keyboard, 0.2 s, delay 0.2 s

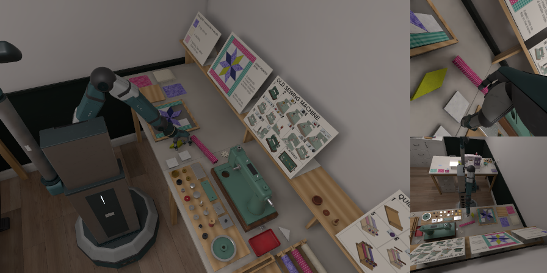R -45 1161 935, 11 98 -19, 88 0 48, 46, tips 15 5 124, 15 89 125, 7 43 74. Base. Camera 1247, 5 75 66, 100 -7 0

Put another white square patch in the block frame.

> d3 f16 s2
